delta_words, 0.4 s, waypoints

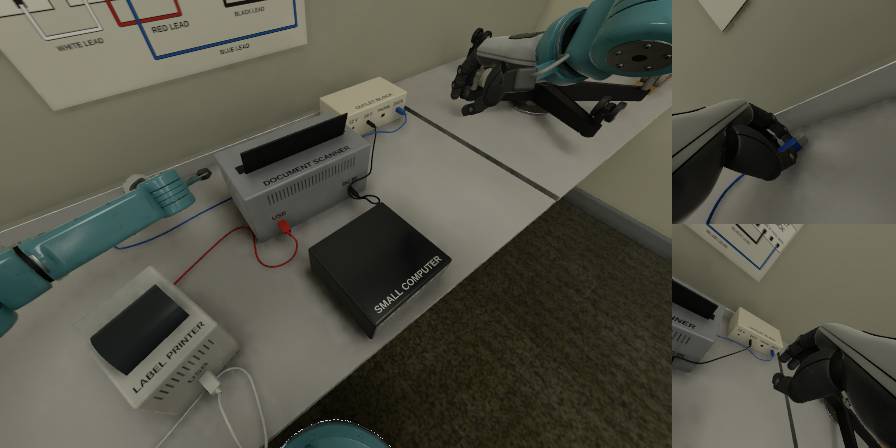R 206 225 396, -4 97 25, -16 -26 95, 23, tips 18 51 120, 21 89 125, 4 89 127. L -426 485 441, -25 93 28, 87 34 -36, 6, tips 20 -50 119, 24 -72 125, 3 -70 123. Base. Head 0 52. Camera 493, 0 79 62, 100 0 0

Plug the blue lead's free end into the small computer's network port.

R right 0t500500500i500500500m500500500 L right 0 tipaway 0 close 6t494475484i499513496m501513495 B500500500
